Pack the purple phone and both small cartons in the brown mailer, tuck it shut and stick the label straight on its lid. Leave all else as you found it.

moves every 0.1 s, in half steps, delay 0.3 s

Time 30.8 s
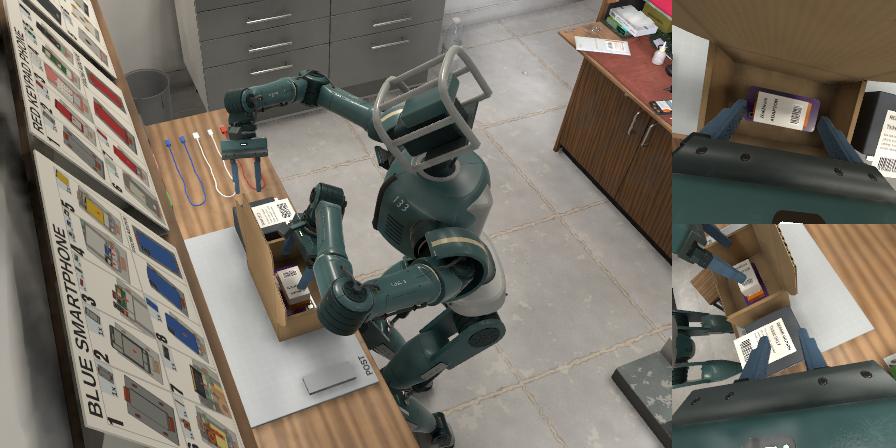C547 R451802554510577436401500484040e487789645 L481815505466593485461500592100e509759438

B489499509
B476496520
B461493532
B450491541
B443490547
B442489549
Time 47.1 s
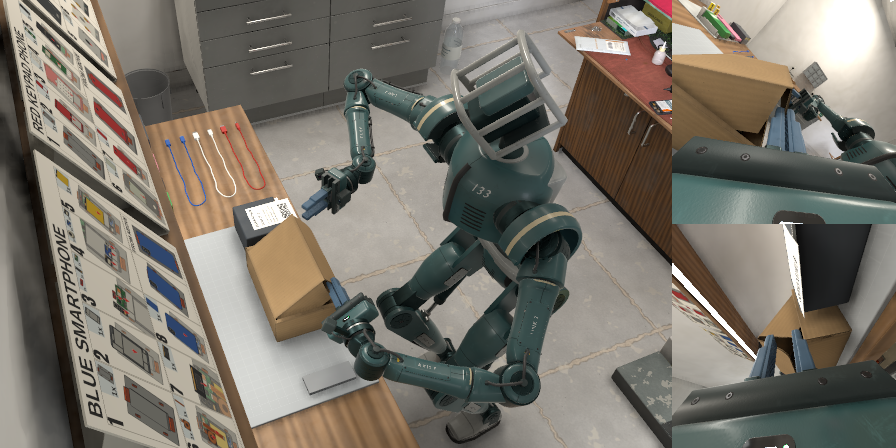C547 R483813554433500426500600500023e530797670 L502808490462500593581451533001e597819435

R497524507500500500504 L506528502493498517500
L506520502496500509500
R501504498 L504512502498500506514
R501502498500500500497 L504506502498500504508
L506500502
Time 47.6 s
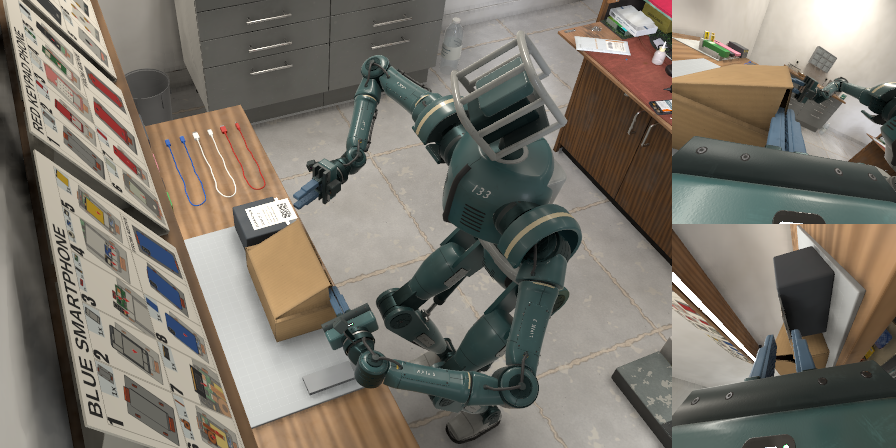C547 R479820563433500426500600500027e535796673 L503815490462500592590476537001e599823436

hold
hold
hold
hold
hold
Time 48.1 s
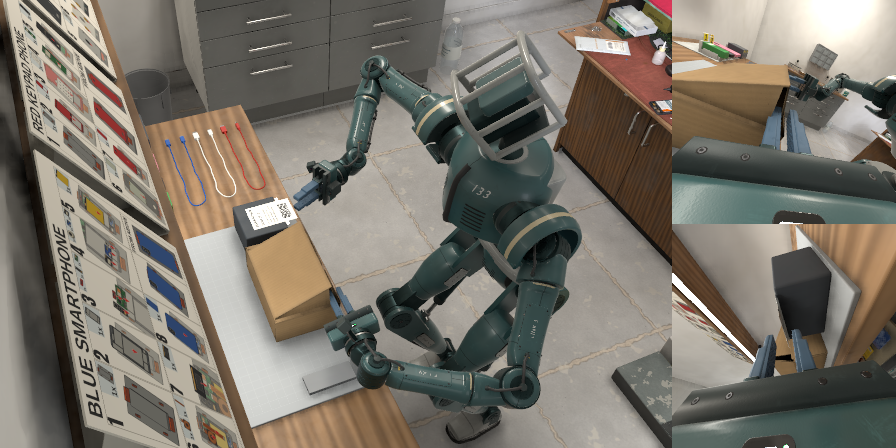C547 R479820563433500426500600500024e534796673 L504816491462500592590478537009e600824436

R494500493500500500503
R488500486500500500496 L503500499
R481500479e475506483 L504498491
R477500477500500500495 L508496482
R482498481 L513492464
R490500489500500500482 L518486453498500499503
R496500494 L509468460477504497503
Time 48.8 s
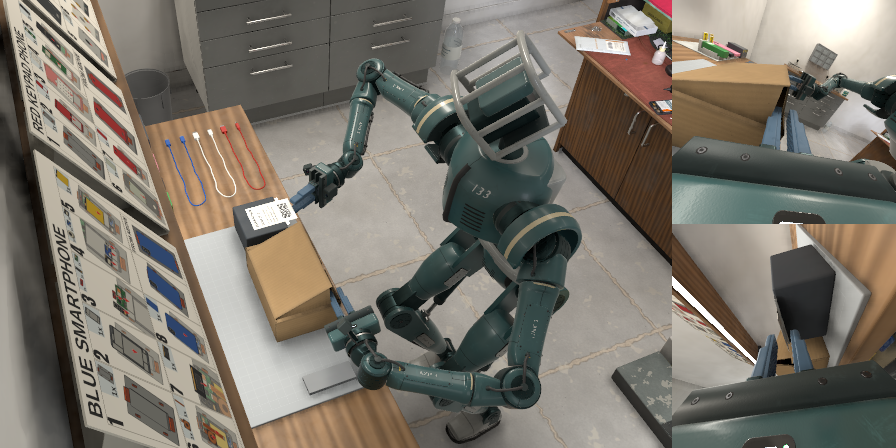C547 R476820559433500425500600500018e530798670 L505816489462500592590478537009e601823435

L493450475457506493495
L483446488445506491500
L477454497443506491489
L467466516443506491500
L455480533444506489500
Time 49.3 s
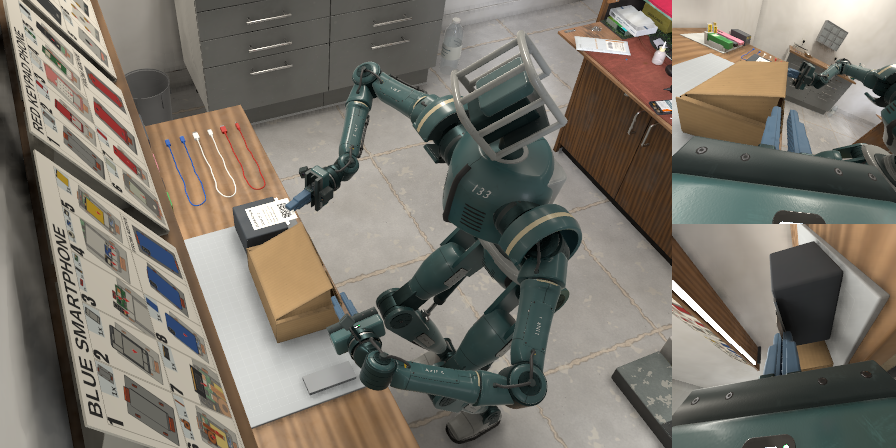C547 R474820558433500425500600500000e528799669 L506807481466526590591484539002e598810431

L448494549443506491500
L448502556445506491500
R501498503 L455512553453506493500
R505494504 L468520543461504494500
R511486505 L490532528477502497500
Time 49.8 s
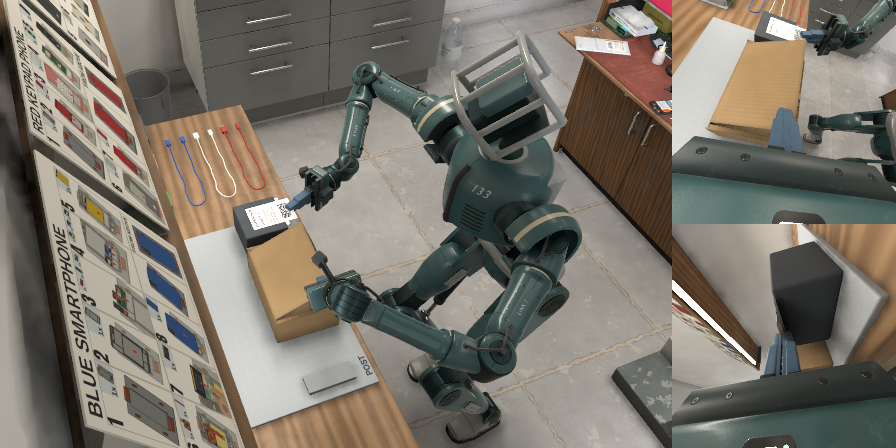C547 R474820558433500425500600500000e528799669 L494802490475570567592496539000e576791438

R517478505 L507542514
R516464498 L512550503
R514456487 L512556503
R517458466 L506546501
R518470443 L503536499
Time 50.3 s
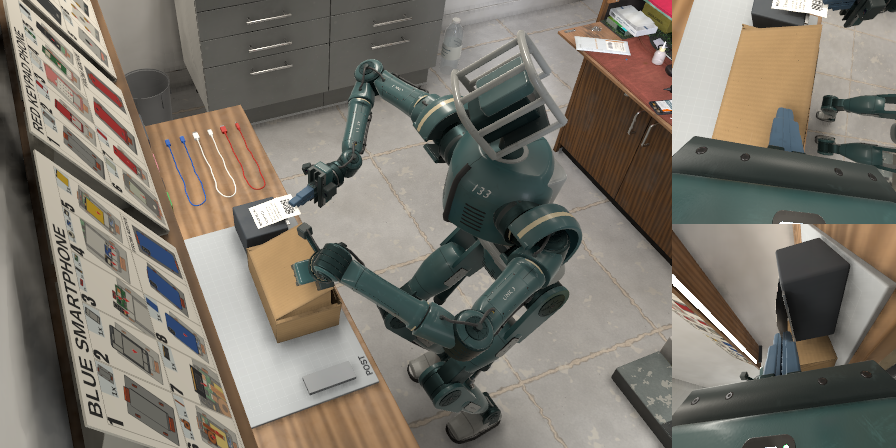C547 R477815558433500426500600500000e530797670 L492811497478582553593500537000e570789443

R518484423500502500500 L500524500
R517494411e423522417 L500514500
R516500407e426522405 L500496500
R516502407e433522399 L496480498497500501500
R517500409500502500500e442524397 L475466487492496508500e491472507
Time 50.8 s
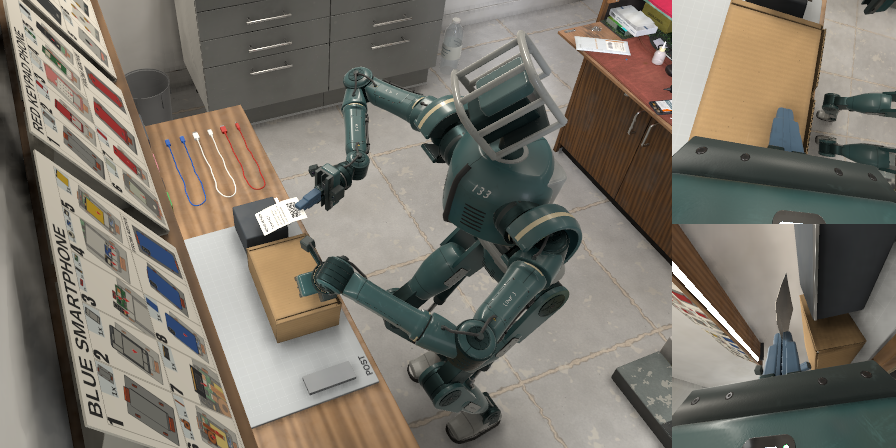C547 R482808542433500426500600500000e517800658 L492818497478582554593500537000e572793441

R518498412e456520396 L452460470485494515500
R517500411e465518395 L431464457478492521500
R514504417e474516404 L427480453474490524500
R509502439e485510428 L441490461481492520500
R508498462e494504454 L461490474487494514500
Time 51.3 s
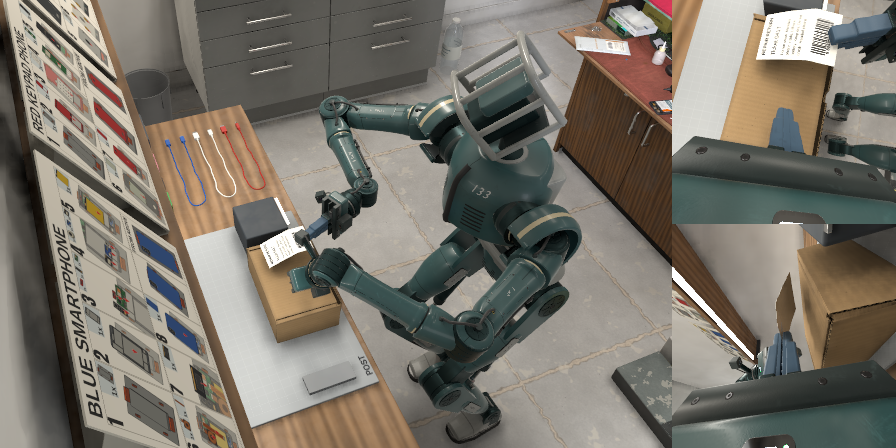C547 R487808518432500427500600500000e503806630 L483811491469584544591513540000e568786444

R505500483 L481496489492496508500
L493498497
hold
hold
R502506496500502500500 L497502512
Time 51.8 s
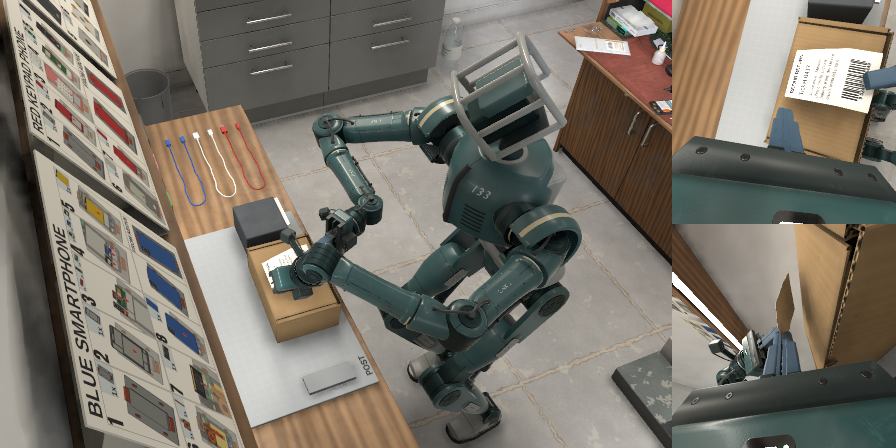C547 R488809508432500427500600500000e501807619 L474809485458585533587527542000e566784447

R501514494 L492504529
R501524492500502500500 L486506553
R501528492 L480508567
R502522496 L481520564
R501514498 L485534546
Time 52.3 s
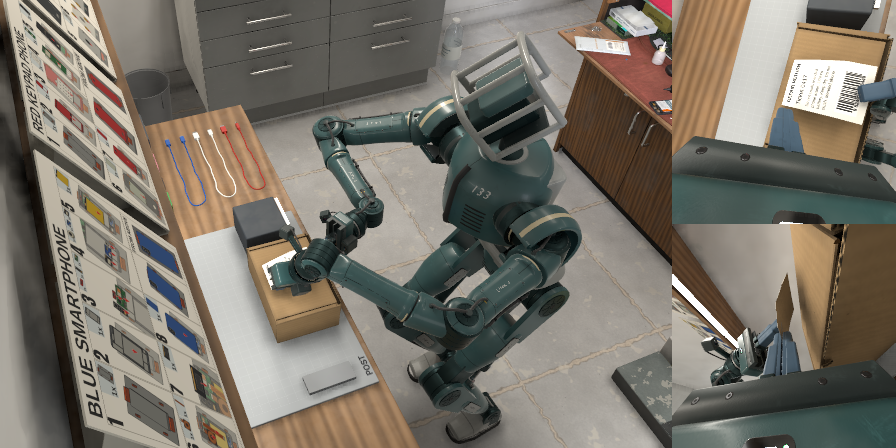C547 R488812507431500428500600500000e501809618 L472810491458585533587527542000e564784449

R500506500 L492538525
L497530512
L499520502
R500500500500500500514 L501512498
R500496500500500500509
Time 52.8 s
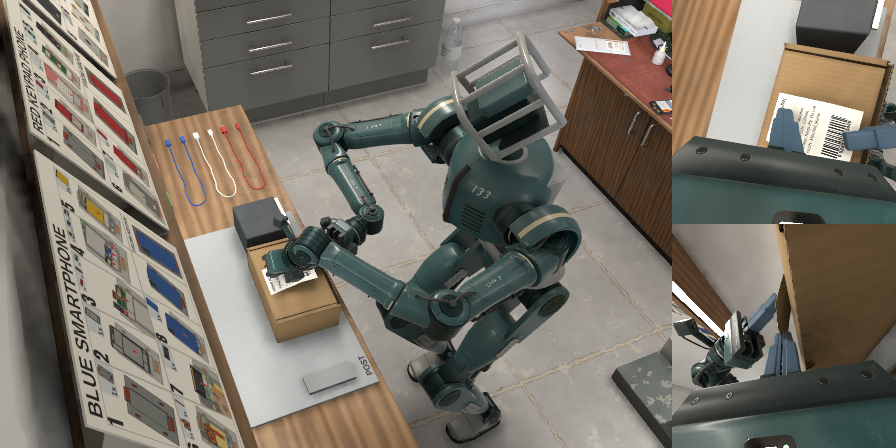C547 R489815506431500428500600500000e502811617 L469817502458585533587527542000e559787454

R500496500
R500496500
R500498500
hold
hold
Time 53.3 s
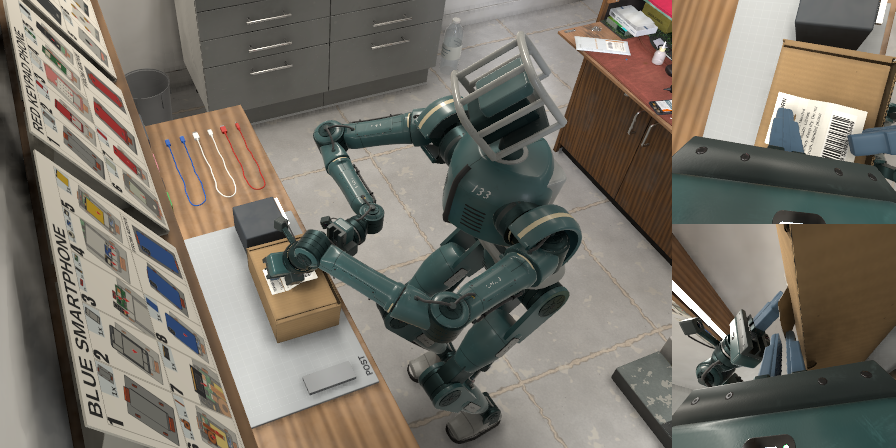C547 R489814507431500428500600500008e501811617 L469818502457584533587527542000e559787454

hold
hold
R505500504
R510500511
R517500521
R523500532e504498521 L500504500
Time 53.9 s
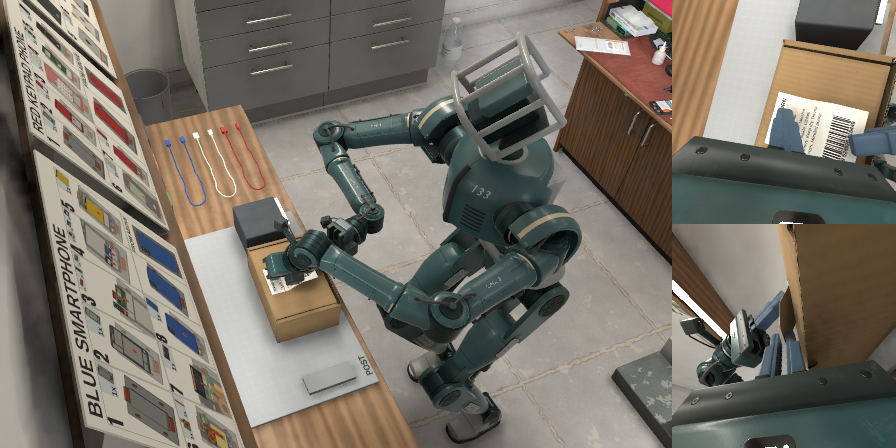C547 R489814507431500428500600500008e501811617 L469818502457584533587527542000e559787454

R530502548e508496538 L500498500
R532504557 L502488501501502498514
R524516550 L513472506503502497507
R514524532500498500500 L528464510506502496520
R506526516 L546474515514508487500
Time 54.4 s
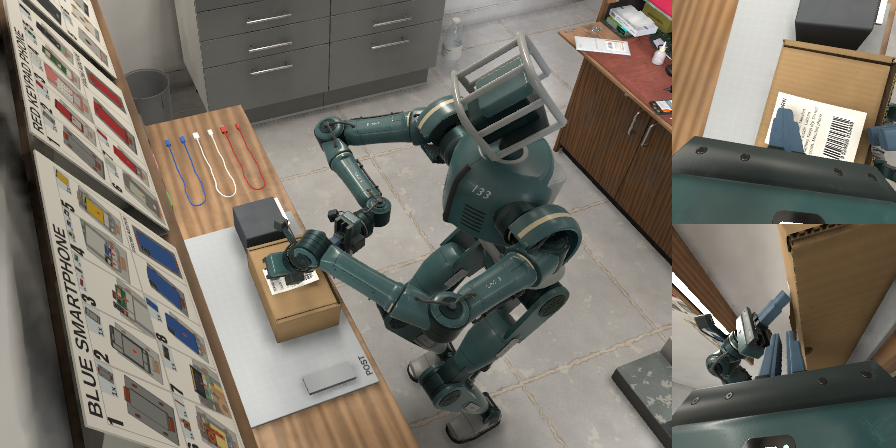C547 R495814515431500428500600500008e503811625 L469818502458584533587527542000e559786454

R501520507 L556494522525512478520
R498512499 L549516519525510478500
L536528513518508484500
L519528506508504491500
L508526501
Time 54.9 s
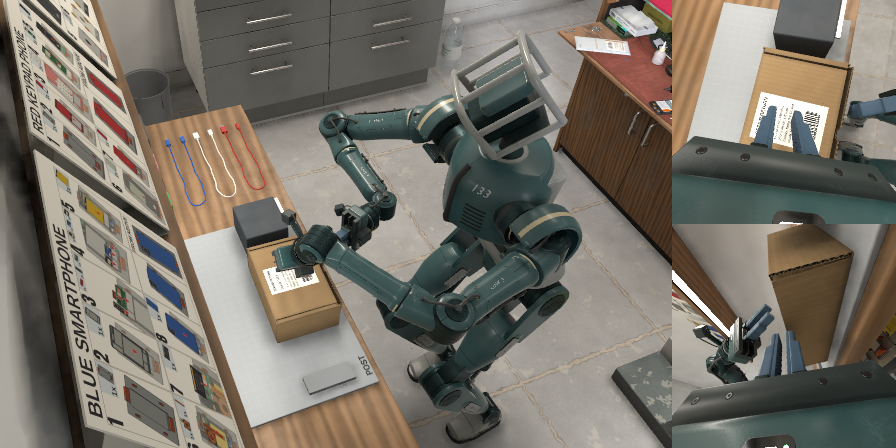C547 R498820522431500427500600500008e506814631 L479813506470583546591511539028e562788450

R496500498 L502518501
R494500498 L500512500
R488500497
R486500496
R486500496
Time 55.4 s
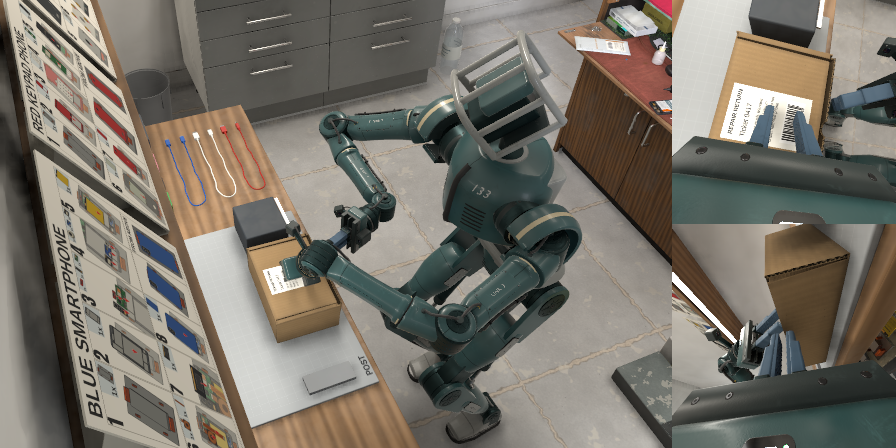C547 R497820521431500427500600500008e506814630 L483818507476582552593504537028e563792449

R489500495
hold
hold
hold
R502500501 L500496500
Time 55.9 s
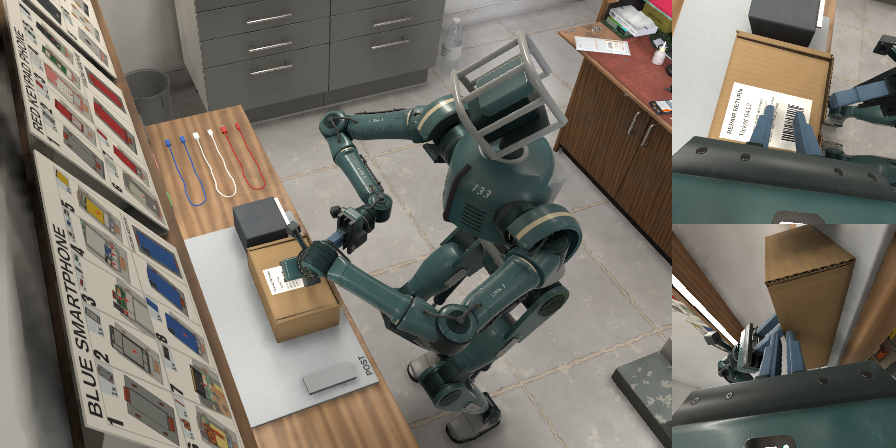C547 R495820521432500427500600500008e505813631 L483819507476582552593504537028e563792449

R507496505500500500511 L501484498500500500503
R507480514 L506460492
R502462525500500500526e498472521 L516442479500500500515
R492444534e500456535 L536434452
R482432538500500500526e505448548 L553434427500500500516
R476426540e514444554 L564432419
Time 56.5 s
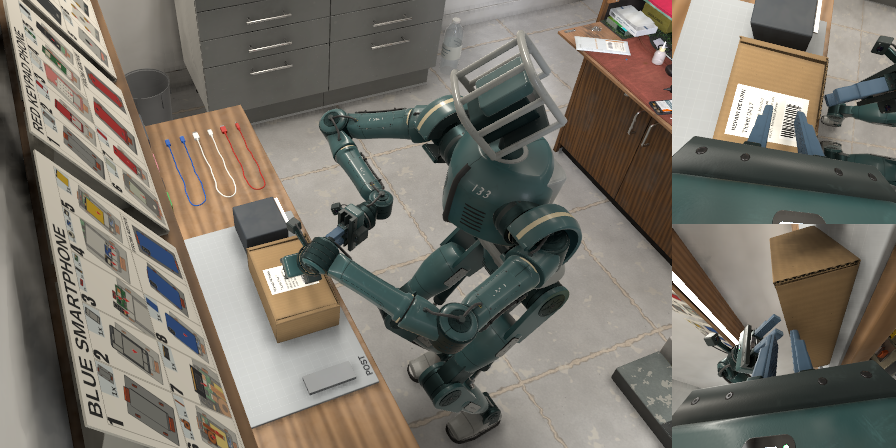C547 R496816523431500427500600500028e505811633 L485811505476582552593504537040e564788448

R477432538500500500514e517450551 L561440424500502500507
R481448529e515462537 L544456443
R488468519e509476524 L527472462
R494484508 L512488481
L505496493
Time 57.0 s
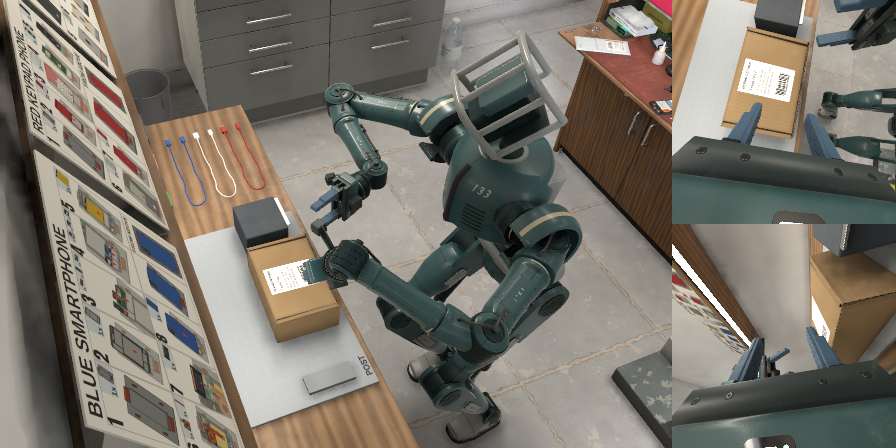C547 R490799533432500427500600500060e508798646 L499795486475582552593505537060e577783438

hold
hold
hold
hold
hold
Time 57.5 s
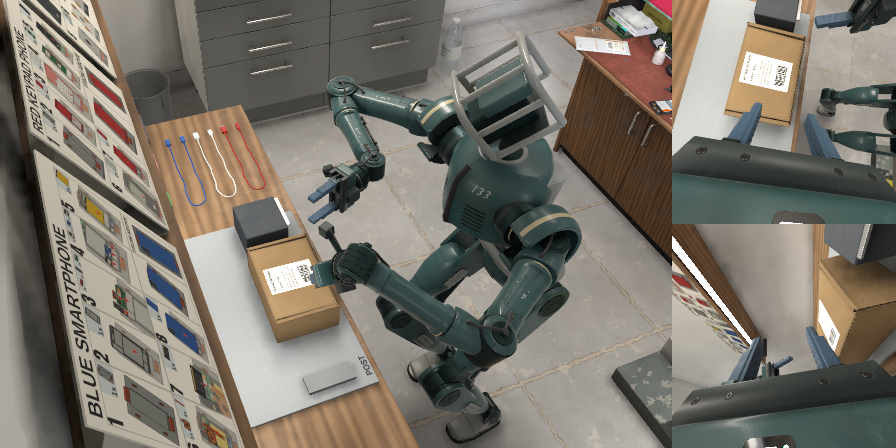C547 R490796534431500427500600500060e509796647 L501794484476582552593504537060e578782437

hold
hold
hold
hold
hold
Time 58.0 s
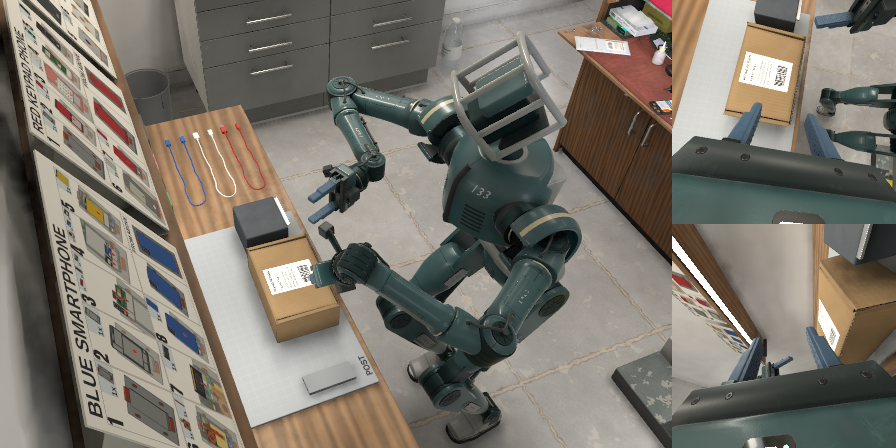C547 R490796534431500427500600500060e509796647 L501794484476582552593504537060e578782437

done
